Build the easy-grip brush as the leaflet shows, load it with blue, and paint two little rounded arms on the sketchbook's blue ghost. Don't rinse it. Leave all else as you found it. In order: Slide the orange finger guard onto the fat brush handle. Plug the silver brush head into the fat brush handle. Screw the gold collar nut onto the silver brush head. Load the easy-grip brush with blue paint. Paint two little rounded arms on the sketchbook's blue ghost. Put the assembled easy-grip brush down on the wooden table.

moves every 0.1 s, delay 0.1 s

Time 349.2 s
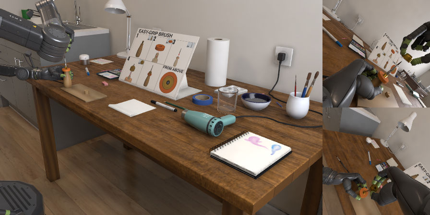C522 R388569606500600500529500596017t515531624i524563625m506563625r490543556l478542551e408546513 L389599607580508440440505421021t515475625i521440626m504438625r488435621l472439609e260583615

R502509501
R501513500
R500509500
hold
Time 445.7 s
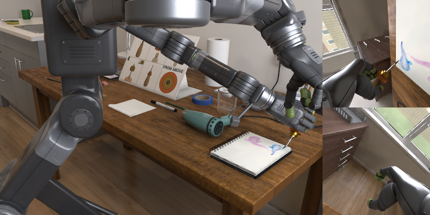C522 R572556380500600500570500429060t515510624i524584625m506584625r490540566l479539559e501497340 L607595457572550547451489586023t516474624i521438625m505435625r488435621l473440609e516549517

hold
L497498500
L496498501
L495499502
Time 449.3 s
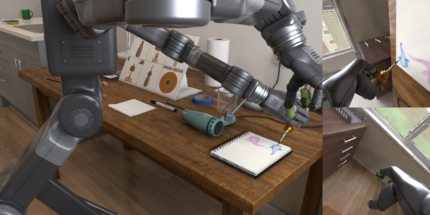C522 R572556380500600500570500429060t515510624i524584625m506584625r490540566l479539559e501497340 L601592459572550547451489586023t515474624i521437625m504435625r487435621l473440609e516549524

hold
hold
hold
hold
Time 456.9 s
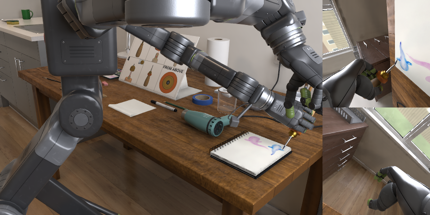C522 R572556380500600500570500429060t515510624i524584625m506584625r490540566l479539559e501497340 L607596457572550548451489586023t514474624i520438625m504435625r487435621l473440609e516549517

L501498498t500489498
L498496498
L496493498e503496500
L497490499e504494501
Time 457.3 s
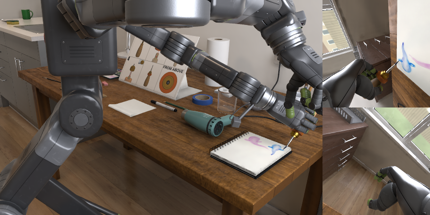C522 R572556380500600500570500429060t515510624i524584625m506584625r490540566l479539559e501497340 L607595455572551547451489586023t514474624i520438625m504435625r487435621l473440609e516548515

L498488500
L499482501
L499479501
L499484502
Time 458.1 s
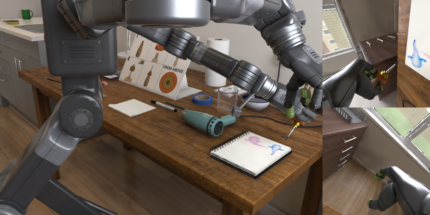C522 R572556380500600500570500429060t515510624i524584625m506584625r490540566l479539559e501497340 L607587455572551547451489586023t514474624i520438625m504435625r487435621l473440609e518545518

L481504510475509502500t501489497i500506498
L474502517469510502500
L469497517468509502500
L466494518468507503500
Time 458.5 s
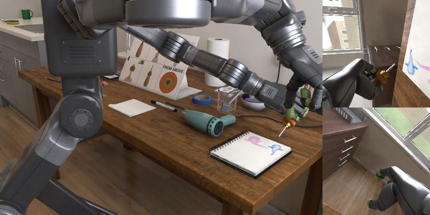C522 R572556381500600500570500429060t515510624i524584625m506584625r490540566l479539559e501497340 L599589459574564520460518590023t515474624i520438625m504435625r487435621l473440609e513552534

L463493520468506504500
L461491520469505505500
L458491521468505506500
L455490521468505507500
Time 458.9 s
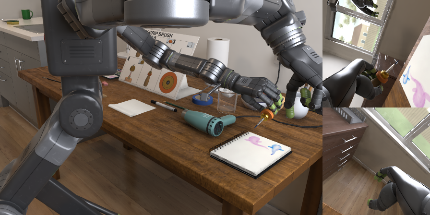C522 R572556380500600500570500429060t515510624i524584625m506584625r490540566l479539559e501497340 L584586465570570483465554577023t515474624i520438625m504435625r487435621l473440609e498563553

L454490521469505508500
L453491521469505510500
L452492521469506511500
L452492520470507512500
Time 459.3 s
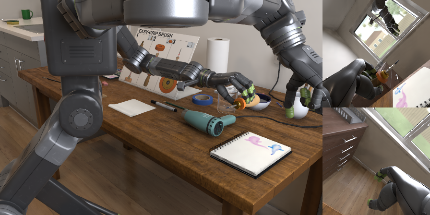C522 R572556381500600500570500429060t515510624i524584625m506584625r490540566l479539559e501497340 L564582473559563448461578549023t515474624i520438625m504435625r487435621l473440609e477571565

L450491520471507513500
L450491521471508514500
L450491522471508515500
L451492523473508515500
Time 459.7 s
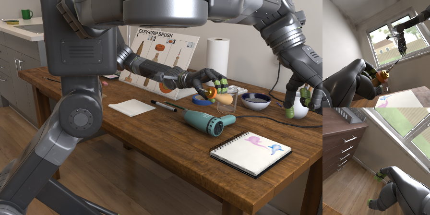C522 R572556380500600500570500429060t515510624i524584625m506584625r490540566l479539559e501497340 L543578480541544420449583520023t515474624i520438625m504435625r487435621l473440609e459570575

L451494524474509515500e466483520
L451496525476508516500
L452499527477508517500
L452501529478507519500
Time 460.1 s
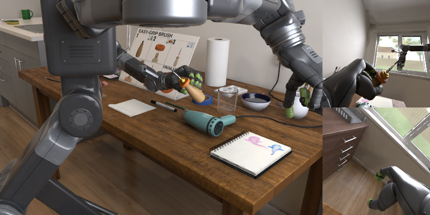C522 R572556380500600500570500429060t515510624i524584625m506584625r490540566l479539559e501497340 L522575490524520405432573498023t515474624i520438625m504435625r487435621l473440609e444563584

L453504529481505521500
L456512529485502525500
L461521528489500528500
L468534527496497530500
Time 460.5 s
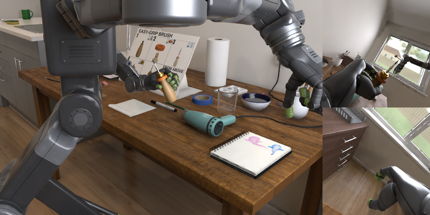C522 R571556381500600500570500429060t515510624i524584625m506584625r490540566l479539559e501497340 L503578502516503401412546487023t515474624i520438625m504435625r487435621l473440609e433550592

L476541524503494529500
L483538518506494523500
L490528512506496516500
L496515506504498508500
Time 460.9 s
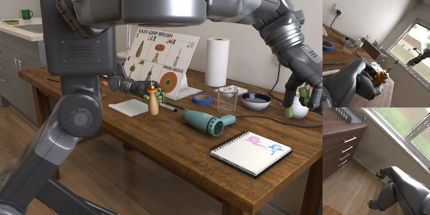C522 R571556381500600500570500429060t515510624i524584625m506584625r490540566l479539559e501497340 L494593511521512403403512480023t515474624i520438625m504435625r487435621l473440609e427540596

hold
hold
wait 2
Lt502489498i500505499m500503500r500502499
L502500500
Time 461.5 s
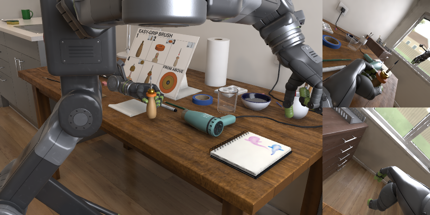C522 R571556381500600500570500429060t515510624i524584625m506584625r490540566l479539559e501497340 L493596512522516404402508479023t515474624i520438625m504435625r487435621l473440609e426539596

hold
L502500500
hold
hold
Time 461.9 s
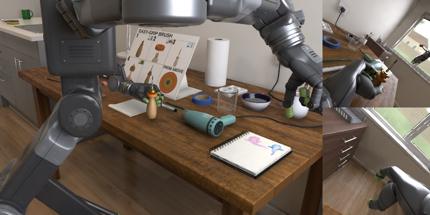C522 R571556381500600500570500429060t515510624i524584625m506584625r490540566l479539559e501497340 L494596512522516404402508480023t516474624i521437626m504435626r487435621l473440609e427539596

L500505499502500498500
L499509498503500497500
L499509498502500497500
L500506500
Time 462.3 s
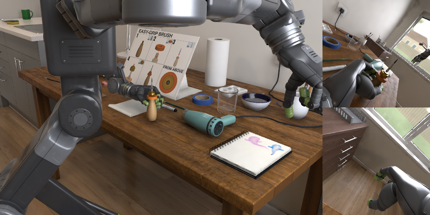C522 R571556381500600500570500429060t515510624i524584625m506584625r490540566l479539559e501497340 L493599511522518404403512480023t516474624i521437626m504435626r487435621l473440609e426542594

L500504501t499490498i500507498r501501500
L501502500
L501501500
hold
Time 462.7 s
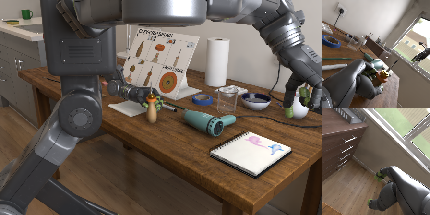C522 R571556381500600500570500429060t515510624i524584625m506584625r490540566l479539559e501497340 L493600511522518404403513480023t516474624i521437625m504435626r488435621l473440609e426543594

hold
Lt500495499i500503499m500502499r500501500
Lt499500500i499500500m500501500r499500500
Lt500501500i500499500m500499500r500499500l500499500
Lt500501500i500498500m500498500r500498500l500498500
Lt500502500i500498500m500497500r501497500l500497500
Lt500503500i500497500m500497500r500497500l500496500
Lt499507500i500491500m500492500r500492500l500491500
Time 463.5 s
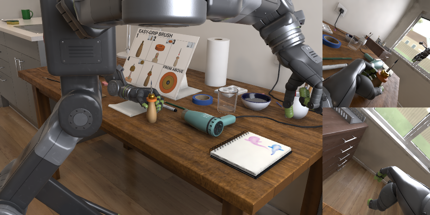C522 R571556381500600500570500429060t515510624i524584625m506584625r490540566l479539559e501497340 L493601511522518404403513480027t516476625i521435626m504433626r488433621l473438609e426543594

L501500500t499504500l500489500
Ll500489500
Lm500499500
hold
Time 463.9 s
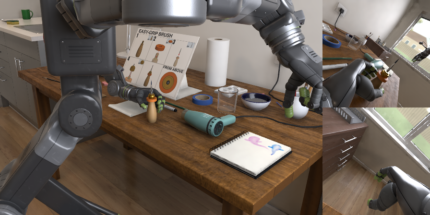C522 R571556381500600500570500429060t515510624i524584625m506584625r490540566l479539559e501497340 L493601511522518404403513480040t515481625i521426626m504425626r488426621l473426609e426543594

hold
Lt500504500i500496500m500496500r500496500l500495500
Lt500509500i500490500m500491500r500490500l500490500
Lt500509500
hold
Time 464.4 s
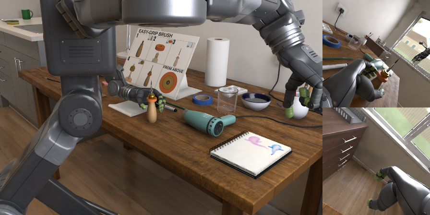C522 R571556381500600500570500429060t515510624i524584625m506584625r490540566l479539559e501497340 L493601511522518404403513480053t515487625i521419626m504419626r488418621l473415610e426543594

hold
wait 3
L500499501
hold
L498497510t500505500i500495500m500494500r500494500l500495499
